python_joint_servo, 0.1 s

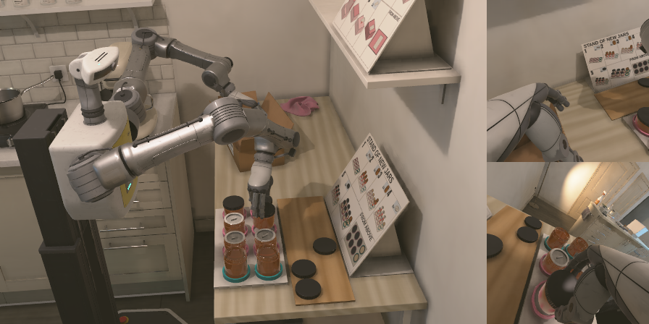R joints 112 12 -122 70 -53 90 -11, 542 13 110, -1 0 -100, -34 -94 0, 65, tips 12 11 134, 26 93 135, 7 92 135, -11 47 60. L joints 96 110 -102 121 -88 36 -135, 501 365 227, 4 -34 -94, -99 -13 0, 93, tips 10 3 134, 26 -106 135, 7 -106 135, -11 -44 71. Torso joints 717. Base. Camera 539 -1391 1101, -3 86 -50, 100 1 -5
right.servo_j([1.959, 0.216, -2.132, 1.225, -0.921, 1.577, -0.187])
right.gripper.move(0.065)
right.move_thumb(0.012, 0.011, 0.134)
right.move_index(0.026, 0.093, 0.135)
right.move_middle(0.007, 0.092, 0.135)
right.move_ring(-0.011, 0.047, 0.060)
left.servo_j([1.668, 1.924, -1.786, 2.108, -1.528, 0.622, -2.356])
left.gripper.move(0.093)
left.move_thumb(0.010, 0.003, 0.134)
left.move_index(0.026, -0.106, 0.135)
left.move_middle(0.007, -0.106, 0.135)
left.move_ring(-0.011, -0.044, 0.071)
torso.move(0.717)
base.move(0.000, 0.000, 0.000)

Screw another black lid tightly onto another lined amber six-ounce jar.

right.servo_j([1.954, 0.218, -2.129, 1.233, -0.932, 1.571, -0.174])
right.gripper.move(0.050)
right.move_thumb(0.014, 0.050, 0.125)
right.move_index(0.024, 0.072, 0.133)
right.move_middle(0.008, 0.074, 0.131)
right.move_ring(-0.011, 0.046, 0.060)
left.servo_j([1.669, 1.923, -1.785, 2.109, -1.531, 0.623, -2.352])
